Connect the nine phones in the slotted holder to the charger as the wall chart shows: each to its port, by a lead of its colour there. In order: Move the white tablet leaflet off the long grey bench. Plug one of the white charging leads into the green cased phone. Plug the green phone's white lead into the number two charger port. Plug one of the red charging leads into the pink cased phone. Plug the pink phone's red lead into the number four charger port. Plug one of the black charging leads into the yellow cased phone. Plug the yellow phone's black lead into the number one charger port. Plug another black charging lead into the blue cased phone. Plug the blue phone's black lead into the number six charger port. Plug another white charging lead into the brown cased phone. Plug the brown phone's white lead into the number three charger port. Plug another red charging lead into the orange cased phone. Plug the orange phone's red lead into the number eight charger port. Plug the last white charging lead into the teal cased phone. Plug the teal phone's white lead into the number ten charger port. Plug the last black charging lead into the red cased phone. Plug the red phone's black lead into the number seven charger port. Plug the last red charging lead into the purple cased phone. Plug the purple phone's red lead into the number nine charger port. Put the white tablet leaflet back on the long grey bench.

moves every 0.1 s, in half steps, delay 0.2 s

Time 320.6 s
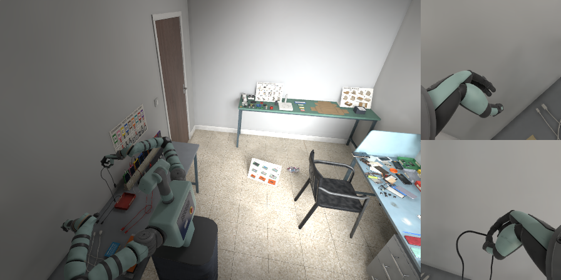C533 R330712505453575453412467535000t514534591i516545592m505538554e415711572 L315745417467594508592534479028t513481604i518441605m504440605e376717337

R483458474
R473474466
R465488457
R459496449
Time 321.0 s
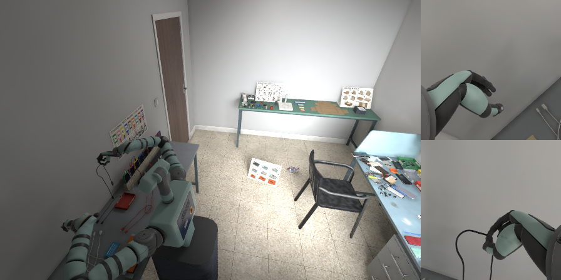C533 R326703501453575453412467535000t514534591i516545592m505538554e409707567 L315745417467594508592534479028t513481604i518441605m504440605e376716337

R452498441
R445498431
R439496423
R432498415499502502500e439494413
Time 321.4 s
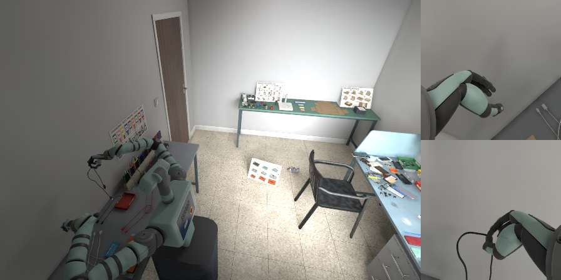C533 R316703489453575453412467535000t514534591i516544592m505538554e396706555 L315745417467594508592534479028t513481604i518441605m504440605e376716337

R427498412e445492402
R430498414e447502396
R435496421e455506396
R444496430
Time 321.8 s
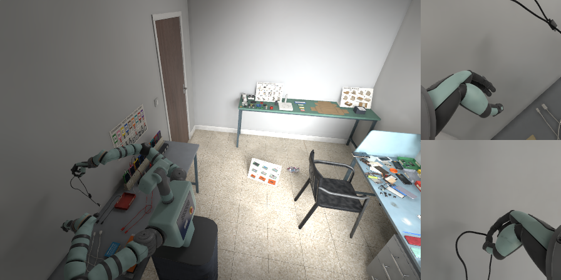C533 R299703470454576454412468535000t515534591i516544592m505538554e383704534 L315745416467594508592534479028t513481604i518441605m504440605e376717337

R450496440
R459496449
R465496457
R472496465
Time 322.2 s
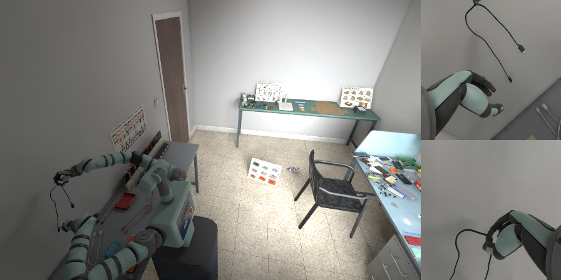C533 R286703455454576454412468535000t515534591i516544592m505538554e378705513 L315745416467594508592534479028t513481604i518441605m504440605e376717337

R479496475
R487496484
R495496491
hold
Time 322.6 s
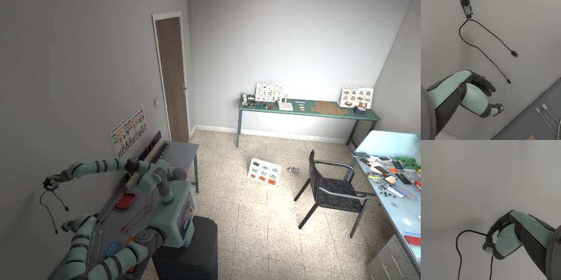C533 R280703447454575453412468535000t515534591i516544592m505538554e377706499 L315745416467594508592534479028t513481604i518441605m504440605e376717338

R503498502
hold
hold
hold
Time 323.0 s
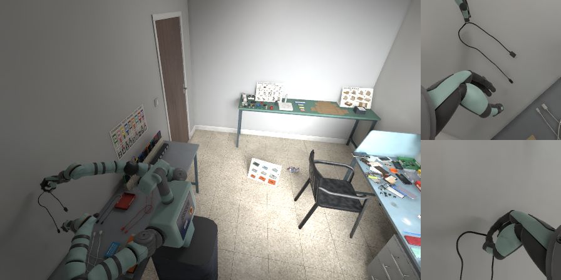C533 R279703446453575453413467536000t515534591i516544592m505538554e378707497 L315745416467594508592534479028t513481604i518441605m504440605e376717338

hold
hold
R508496503
hold
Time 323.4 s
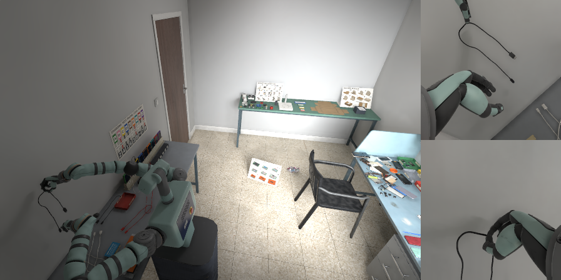C533 R279703446453575453413467536000t515534591i516544592m505538554e378707497 L315745416467594508592534479028t513481604i518441605m504440605e376717337

R506498505
hold
hold
B500499500
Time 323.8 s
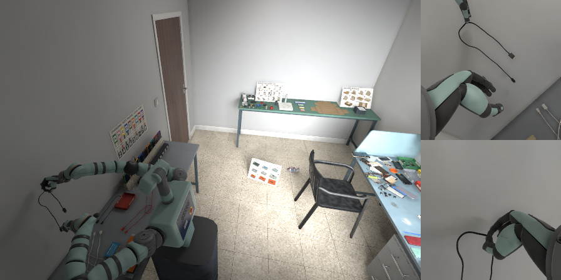C533 R279703447453575454413467536000t515534591i516544592m505538554e378707498 L315745416467594508592534479028t513481604i518441605m504440605e376717337

B500495500
B500490500
B499485500
B499480500
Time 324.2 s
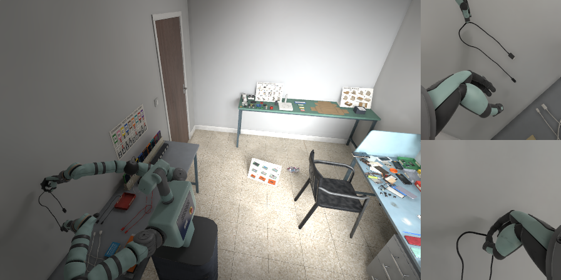C533 R279703447453575454413467536000t515534591i516544592m505538554e378707501 L315745417467594508592534479028t513481604i518441605m504440605e376717340

B499476500
B499471501
B499466501
B499461500
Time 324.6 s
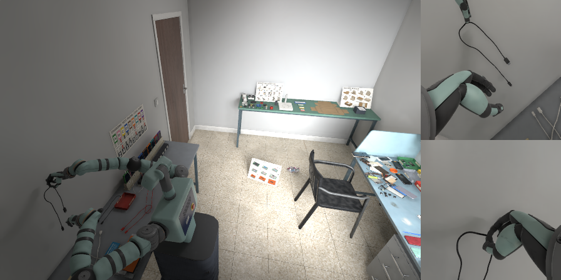C533 R282703457453575454413467536000t515534591i516544592m505538554e381707511 L318745427467594508592534479028t513481604i518441605m504440605e379717350

B499457500
B499453501
B499449501
B498445500
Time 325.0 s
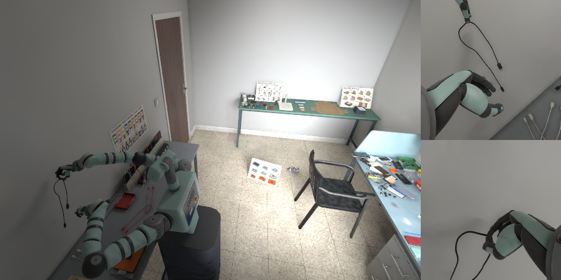C533 R286703474453575453413467536000t515533591i516544592m505538554e385707529 L322745444467594508592534479028t513481604i518441605m504440605e384717368

B498442500
B498440501
B498437501
B498434501
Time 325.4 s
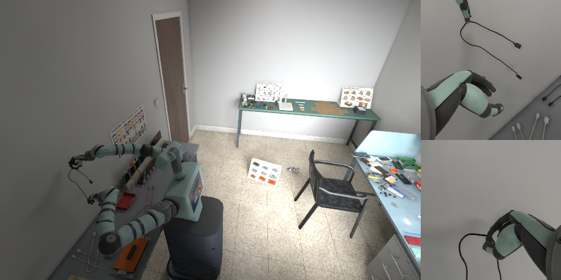C533 R293703498453575453412467535000t515534591i516544592m505538554e392707553 L328745468467594508592534479028t513481604i518441605m504440605e391717392

B499432501
B498430500
B498429500
B498428501
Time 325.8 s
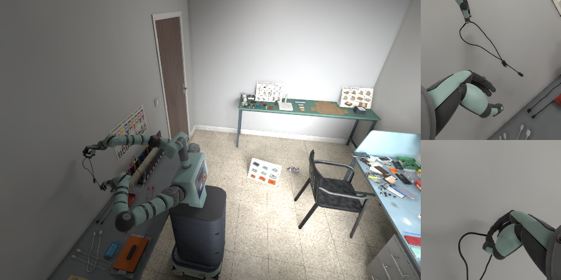C533 R300703526453575453412467535000t515533591i516544592m505538554e399707582 L336745496467594508592534480028t513481604i518441605m504440605e398717421

B498427501
B498427501
B498427501
B498427501
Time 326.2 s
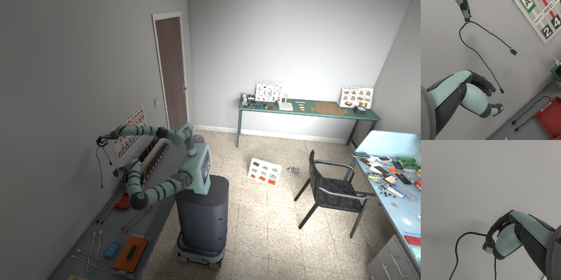C533 R308703557453575453412467535000t515534591i516544592m505538554e407707613 L344745527467594508592534480028t513481604i518441605m504440605e407717453

B498428501
B498430500
B498431500
B498433501
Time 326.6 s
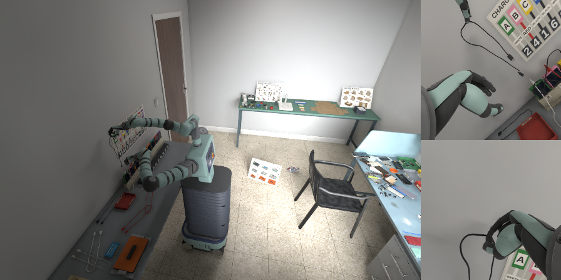C533 R316703588453575453412467535000t515533591i516544592m505538554e415707644 L352745558467594508592534480028t513481604i518441605m504440605e415717484

B498434501
B498437501
B498440501
B498443500
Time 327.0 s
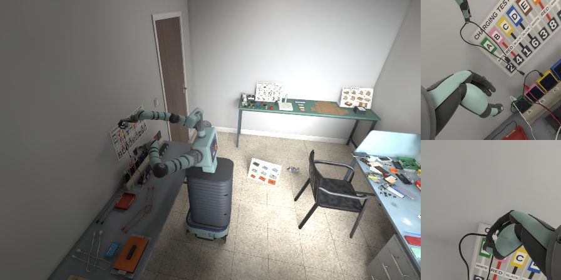C533 R322703613453575453412467535000t515533591i516544592m505538554e420707666 L358745583467594508592534480028t513481604i518441605m504440605e421717505

B498446500
B499450501
B499454501
B499458500
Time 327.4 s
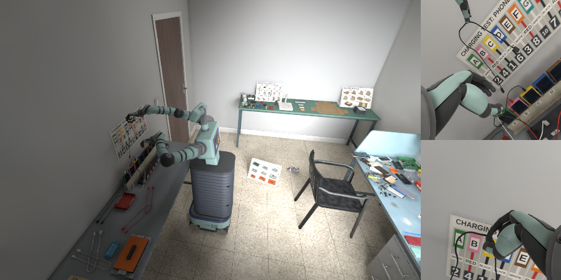C533 R329703641453575453412467534000t515533591i516544592m505538554e427707696 L365745611467594508592534481028t513481604i518441605m504440605e428717535

B499462500
B499466501
B499471501
B499476500
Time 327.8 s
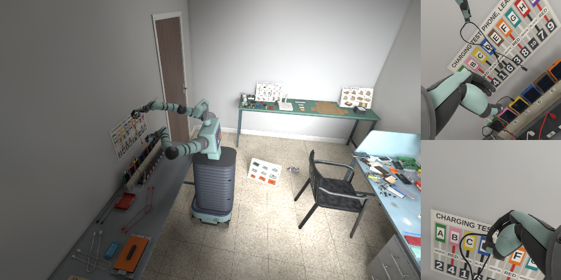C533 R333703656454575453412467534000t515533591i516544592m505538554e431707709 L369745627467594507592534481028t513481604i518441605m504440605e432717548

B499481500
B500486500
B500491500
hold
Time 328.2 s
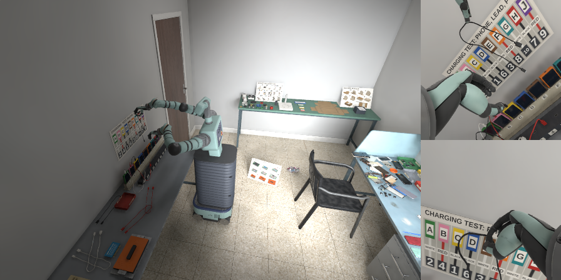C533 R336703668454575452412467534000t515534591i516544592m505538554e434707721 L372745638467594507592534481028t513481604i518441605m504440605e435717560

hold
hold
hold
hold
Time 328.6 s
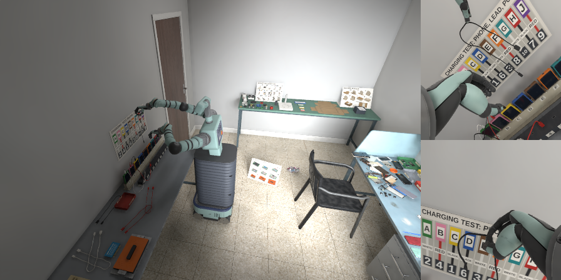C533 R336703669454575453412467534000t515534591i516544592m505538554e434707722 L372745639467594507592534481028t513481604i518441605m504440605e435717561

hold
hold
hold
hold
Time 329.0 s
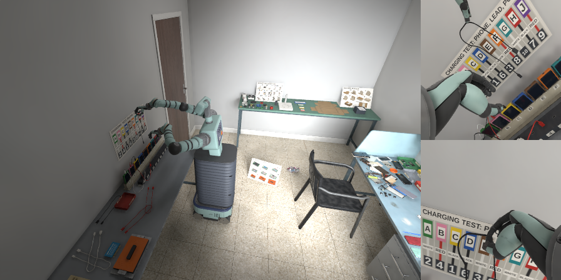C533 R336703669454575453412467534000t515534591i516544592m505538554e434707722 L372745639467594508592534481028t513481604i518441605m504440605e435717561

hold
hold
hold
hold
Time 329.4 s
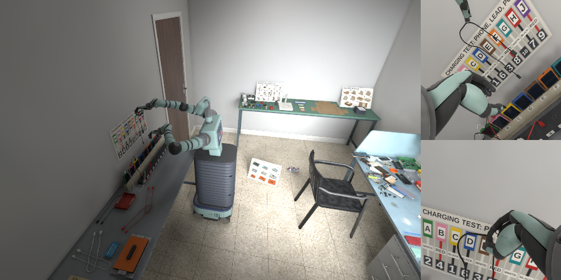C533 R336703669454575453412467534000t515534591i516544592m505538554e434707722 L372745639467594508592534481028t513481604i518441605m504440605e435717561

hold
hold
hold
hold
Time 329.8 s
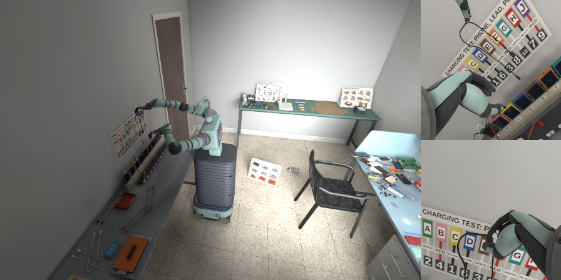C533 R336703669454575453412467534000t515534591i516544592m505538554e434707722 L372745639467594508592534481028t513481604i518441605m504440605e435717561

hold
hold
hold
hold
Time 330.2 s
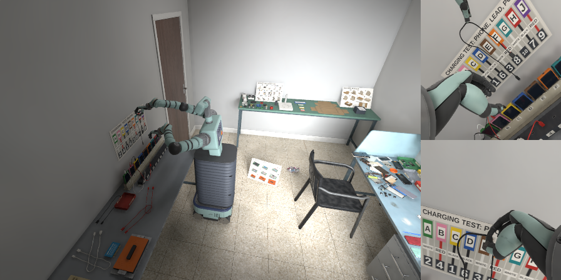C533 R336703669454575453412467534000t515534591i516544592m505538554e434707722 L372745639467594508592534481028t513481604i518441605m504440605e435717561

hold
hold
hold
R505502504 L498512516491498498500
